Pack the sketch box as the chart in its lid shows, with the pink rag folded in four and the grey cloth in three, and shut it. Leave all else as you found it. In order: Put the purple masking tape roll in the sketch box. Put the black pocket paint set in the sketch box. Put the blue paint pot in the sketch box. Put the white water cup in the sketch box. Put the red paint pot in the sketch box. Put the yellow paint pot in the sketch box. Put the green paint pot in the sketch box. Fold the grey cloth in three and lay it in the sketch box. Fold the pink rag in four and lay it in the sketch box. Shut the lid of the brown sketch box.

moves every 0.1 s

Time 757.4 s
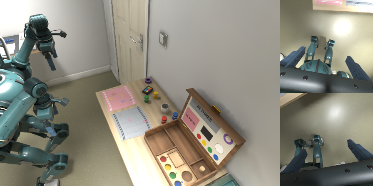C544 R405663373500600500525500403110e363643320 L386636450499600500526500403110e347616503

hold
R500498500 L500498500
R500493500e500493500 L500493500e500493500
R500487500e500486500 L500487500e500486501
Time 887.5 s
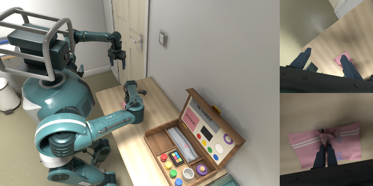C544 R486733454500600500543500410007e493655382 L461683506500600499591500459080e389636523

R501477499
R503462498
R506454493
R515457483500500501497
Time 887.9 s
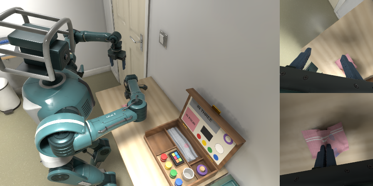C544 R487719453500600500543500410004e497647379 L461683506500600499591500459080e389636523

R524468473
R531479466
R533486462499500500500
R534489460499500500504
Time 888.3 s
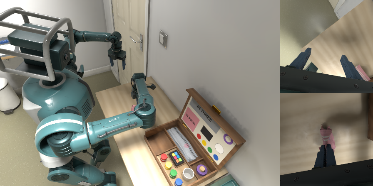C544 R499708439500600500543501410004e505640364 L461683506500600499591500459080e389636523

R532490461
R526492468
R518494478
R509497489
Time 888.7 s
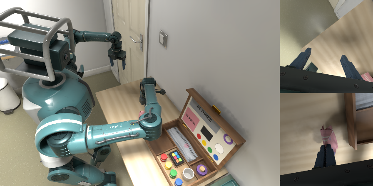C544 R511704426499600500543500410003e509638351 L461683506500600499591500459080e389636523

R503499496
hold
hold
hold
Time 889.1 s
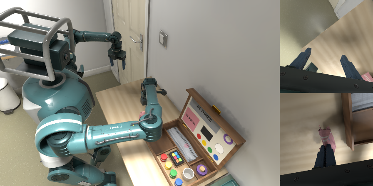C544 R511704425499600500543500410003e509637350 L461683506500600499591500459080e389636523

hold
hold
hold
hold
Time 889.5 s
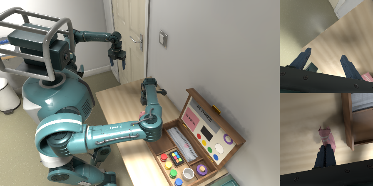C544 R511704425499600500543500410003e509637350 L461683506500600499591500459080e389636523

hold
hold
R504502490501500500500
R509504480502500501500
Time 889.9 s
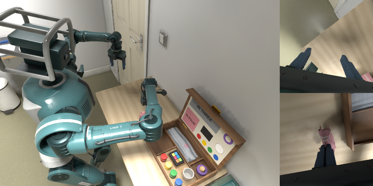C544 R512704424500600500543500410003e509637348 L461683506500600499591500459080e389636523

R513505471
R515506468502500501500
R516507467502500501500
R517508467503500501500
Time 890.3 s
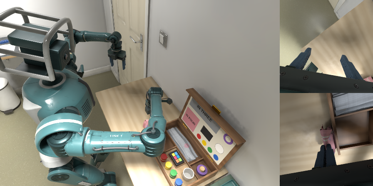C544 R518707410498600503543504410003e510639334 L461683506500600499591500459080e389636523

R516511469503500502500
R514514471504500502500
R510518477505500502500
R507522482506500503500
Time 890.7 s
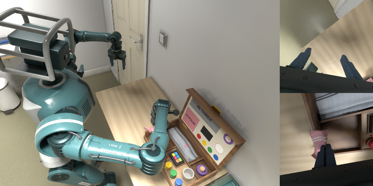C544 R524713398495599510543511410003e508643321 L461683506500600499591500459080e389636523

R506524486506500503500e495510482
R506523486506500503500e495512485
R507519486506500503500e494512484
R507515485507501503500
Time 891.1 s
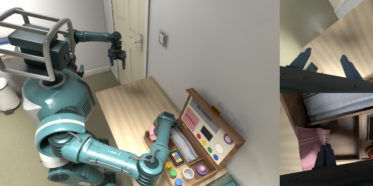C544 R527722392490598518542521412003e506648313 L461683506500600499591500459080e389636523

R507511485506501502500
R507508485506500502500
R507506486506500503500
R506507487506500503500
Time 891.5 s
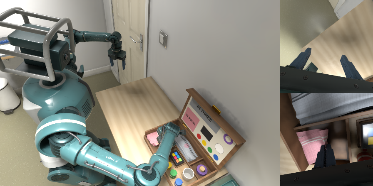C544 R530726386487595527541530414003e503652306 L461683506500600499591500459080e389636523

R506507487506500502500
R506506488505500502500
R503504493
hold
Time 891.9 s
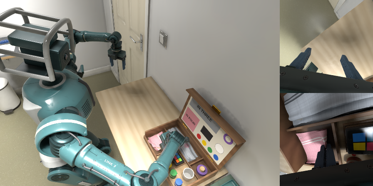C544 R532729381484593534540537416003e501654303 L461683506500600499591500459080e389636523

R500500500
hold
R500500500500500500515
R500500500500500500513
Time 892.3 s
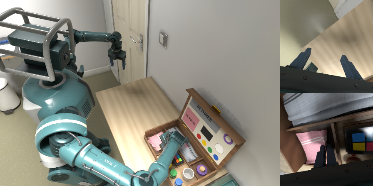C544 R532729381484593534540537416010e501654303 L461683506500600499591500459080e389636523

hold
hold
R500498500
R501490497
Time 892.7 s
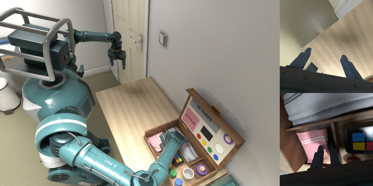C544 R532728381484593534540537416016e501654302 L461683506500600499591500459080e389636523

R503479493500500500540
R506468490500500499540
R510460489500500498540
R515455493499501495540
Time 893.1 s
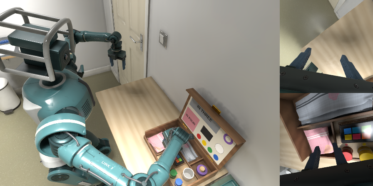C544 R535713377487593534540536416039e499649298 L461683506500600499591500459080e389636523

R519453497498501492534
R522452500497502490500e502475500
R523452501497502490500
R523452502498501490500
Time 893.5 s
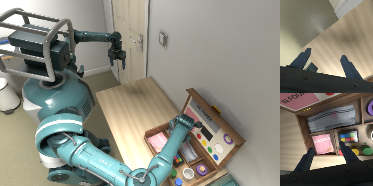C544 R544693377501595530543527414068e500639298 L461683506500600499591500459080e389637523

R524453504498501490500
R525453505498502490500
R525453505497502490500
R526452505497501490500
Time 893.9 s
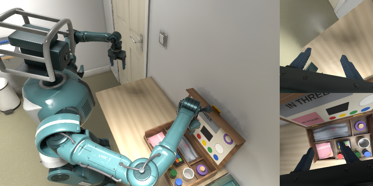C544 R555672379516595527544517412068e502631302 L461683506500600499591500459080e389637523

R526453505498501490500e504476516
R527454506498502490500
R529455508498502490500
R532458509498502490500
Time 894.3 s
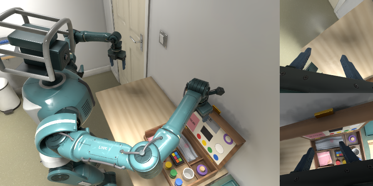C544 R567653382530593523544508411068e504621310 L461683506500600499591500459080e389636523

R534464509498502490500
R535479511498501491500
R533494512498501492500
R526510510
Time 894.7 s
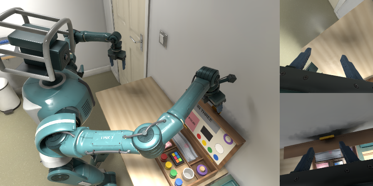C544 R581645386541589520543501410068e506617323 L461683506500600499591500459080e389636523

R517517507
R509513503500500498500
hold
hold
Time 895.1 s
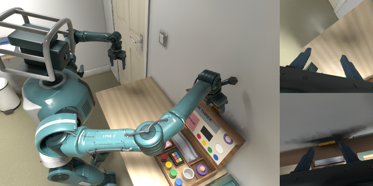C544 R584650388542588520543500410068e507619326 L461683506500600499591500459080e389636523

hold
R503507501
R506514502
R508517503
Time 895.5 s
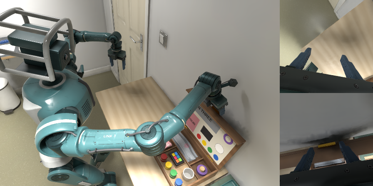C544 R586653388542588520543500410068e507620327 L461683506500600499591500459080e389636523

R508515504
R505509503
R502503501
hold
R500500500500500500479
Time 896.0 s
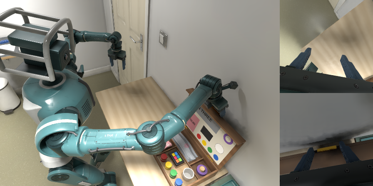C544 R588657389542588520543500410068e508622329 L461683506500600499591500459080e389636523

hold
hold
hold
hold
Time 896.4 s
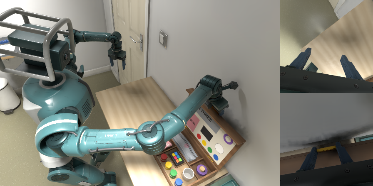C544 R588657389543588520543500410050e508622329 L461683506500600499591500459080e389636523

hold
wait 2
R492498497499500503500
R483497494497500506500
R472496489496500509500
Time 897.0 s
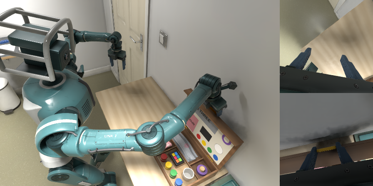C544 R583656387538591517542500409050e508621328 L461683506500600499591500459080e389636523

R464497486495500511500
R460500483495500512500
R458503482494499513500
R457506482494499514500
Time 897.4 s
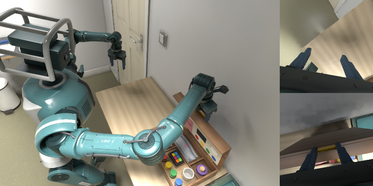C544 R567657379521597510543500410050e506620319 L461683506500600499591500459080e389636523

R457509483494500514500
R459513483493500514500e496499486
R460517484493499514500
R462520484494500514500
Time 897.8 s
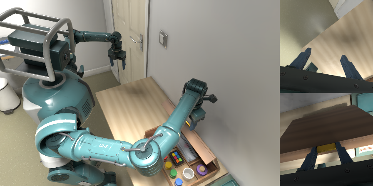C544 R550663371502600500543499410050e504620312 L461683506500600499591500459080e389636523

R463524483494500515490
R465527484494500514500
R467530485494500512500
R471532486498500504500
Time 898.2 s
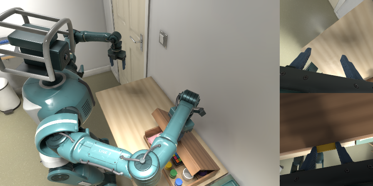C544 R535675365485599493543500410049e503625306 L461683506500600499591500459080e389636523

R476533488503500493500
R480534489506500487500
R482536491507500485500
R485537492508500484500
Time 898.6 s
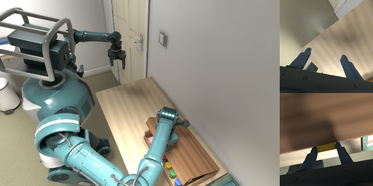C544 R526689360505600502542500409050e495632291 L461683506500600499591500459080e389636523

R487537493508500484500e477513471
R490536495508500484500
R492534496507500485500
R495530497506500486500
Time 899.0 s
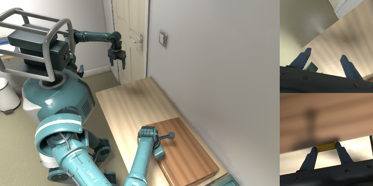C544 R522705358529595513542500409050e486638280 L461683506500600499591500459080e389637523

R496526498506500488500
R498520499505499491500
R498515500503499494500
R499509500502499497500
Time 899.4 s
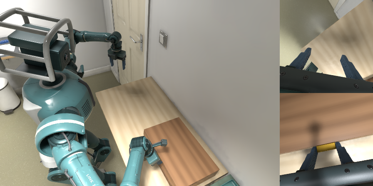C544 R521713358541589519542499409050e482643276 L461683506500600499591500459080e389637523

R499506500501499498500
R499504500501499499500
R499503500
R499502500501499500500
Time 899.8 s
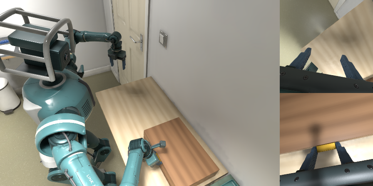C544 R521715358543588520542499409050e481644276 L461683506500600499591500459080e389637523

R499503500
R499503500501499499500
R499503500
hold
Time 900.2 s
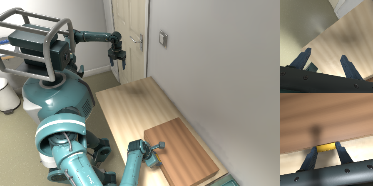C544 R521716358545587520542499409050e481645276 L461683506500600499591500459080e389637523

hold
R499500500500499500520
hold
hold
R500500500500500501500
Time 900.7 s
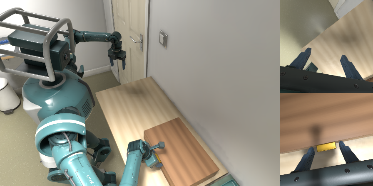C544 R521716358545587521543499410070e480645276 L461683506500600499591500459080e389637523

hold
hold
R499496500500500501500
R497488499499500503500
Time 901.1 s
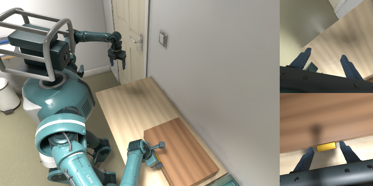C544 R521715358544588521543500410070e480645276 L461683506500600499591500459080e389637523

R498478498497500507520
R501468499495500510500
R505462502493500513500
R509460504493500514500
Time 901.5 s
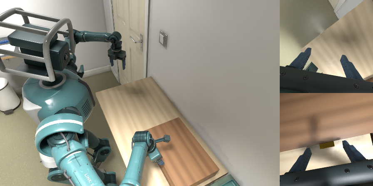C544 R521703357531594514543500410089e483640277 L461683506500600499591500459080e389637523

R512459505493500515500e521477521
R513458505493500515500e521478522
R511462505494500513500e518482521
R508471505496500510500
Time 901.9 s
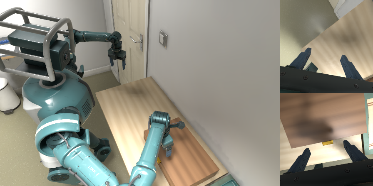C544 R526686360511599505543500410090e491631286 L461683506500600499591500459080e389636523

R505482503497500506500
hold
R500499500
hold
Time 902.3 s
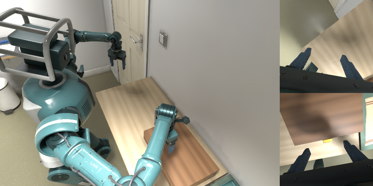C544 R527681360506600503543500410090e493629289 L461683506500600499591500459080e389636523

hold
hold
hold
hold
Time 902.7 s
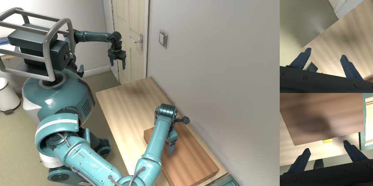C544 R527681360506600503543500410090e493629289 L461683506500600499591500459080e389636523

hold
hold
